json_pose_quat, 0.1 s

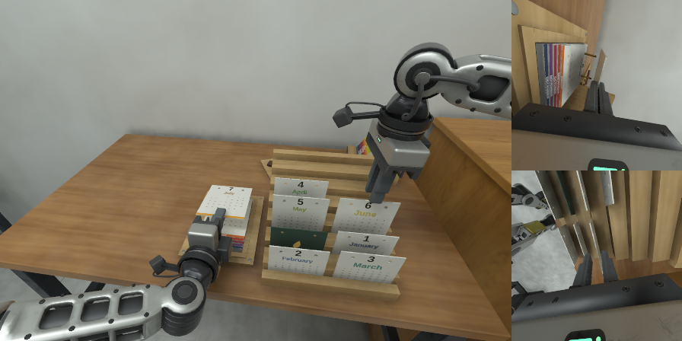R 345 -347 188, -1 1 -100, 88 -47 -1, 18. L 488 -84 81, 87 -47 -15, 13 -7 99, 1. Base. Head -21 37. Camera 121 -31 476, 75 -28 -60, -35 -94 0
{"right": {"position": [0.345, -0.347, 0.188], "rotation": [0.006, -0.856, -0.516, 0.003], "gripper": 0.018}, "left": {"position": [0.488, -0.084, 0.081], "rotation": [0.561, 0.651, 0.389, 0.333], "gripper": 0.001}, "base": [0.000, 0.000, 0.000], "head": [-0.360, 0.642]}

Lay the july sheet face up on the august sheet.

{"right": {"position": [0.345, -0.347, 0.185]}, "left": {"position": [0.488, -0.084, 0.079], "gripper": 0.000}, "head": [-0.358, 0.642]}
